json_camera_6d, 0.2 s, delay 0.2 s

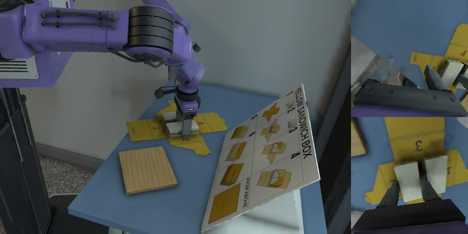R 25 28 1016, -8 77 64, -27 -63 72, 56. L -2 -139 1184, -5 84 54, 28 53 -80, 83. Base. Camera 592, 5 -85 -53
{"right": {"position": [0.025, 0.028, 1.016], "rotation": [-0.959, 0.117, -0.257, -0.271, -0.633, 0.725], "gripper": 0.056}, "left": {"position": [-0.002, -0.139, 1.184], "rotation": [0.960, -0.107, 0.259, 0.276, 0.527, -0.804], "gripper": 0.083}, "base": [0.000, 0.000, 0.000]}

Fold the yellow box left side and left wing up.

{"right": {"position": [0.022, 0.016, 1.021], "rotation": [-0.959, 0.112, -0.259, -0.262, -0.693, 0.672], "gripper": 0.056}, "left": {"position": [-0.002, -0.139, 1.184], "rotation": [0.960, -0.107, 0.259, 0.276, 0.528, -0.803], "gripper": 0.083}, "base": [0.000, 0.000, 0.000]}
